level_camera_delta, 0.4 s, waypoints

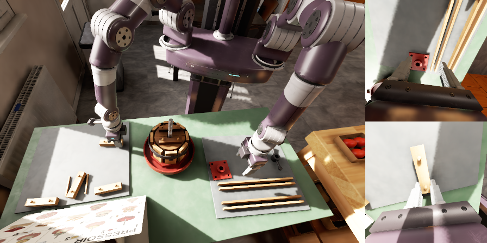R -230 732 418, 0 100 0, -7 0 100, 23. L 295 629 287, 0 100 0, 12 0 -99, 70. Base. Camera 760, 7 80 60, 100 -9 0

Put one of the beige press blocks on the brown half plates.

R500474500500500500477 L500500500500500500500 B500500500
